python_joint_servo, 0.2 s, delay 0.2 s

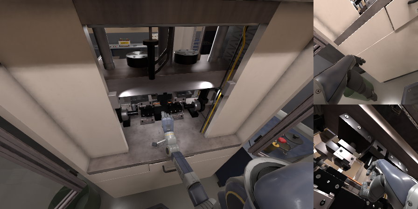R joints 10 5 -15 71 16 39 -15, 606 -196 983, 97 -9 -23, 23 -2 97, 11, tips 17 29 107, 18 65 108, 6 43 74, -10 40 66, -22 39 59. L joints 1 -53 -6 86 25 19 -23, 169 172 698, 23 0 -97, -97 -8 -23, 96, tips 15 12 123, 21 -106 124, 4 -106 125, -13 -107 122, -28 -104 102. Torso joints 655. Base. Head -15 40. Camera 113 -22 1526, 74 -20 -64, -26 -97 0
right.servo_j([0.168, 0.079, -0.258, 1.246, 0.275, 0.687, -0.267])
right.gripper.move(0.011)
right.move_thumb(0.017, 0.029, 0.107)
right.move_index(0.018, 0.065, 0.108)
right.move_middle(0.006, 0.043, 0.074)
right.move_ring(-0.010, 0.040, 0.066)
right.move_little(-0.022, 0.039, 0.059)
left.servo_j([0.020, -0.926, -0.110, 1.506, 0.438, 0.335, -0.394])
left.gripper.move(0.096)
left.move_thumb(0.015, 0.012, 0.123)
left.move_index(0.021, -0.106, 0.124)
left.move_middle(0.004, -0.106, 0.125)
left.move_ring(-0.013, -0.107, 0.122)
left.move_little(-0.028, -0.104, 0.102)
torso.move(0.655)
base.move(0.000, 0.000, 0.000)
head.move(-0.263, 0.699)

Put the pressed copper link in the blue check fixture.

right.servo_j([0.117, 0.365, -0.251, 0.915, 0.338, 0.739, -0.254])
right.move_thumb(0.017, 0.028, 0.106)
right.move_index(0.017, 0.065, 0.107)
right.move_middle(0.006, 0.043, 0.075)
right.move_little(-0.021, 0.039, 0.059)
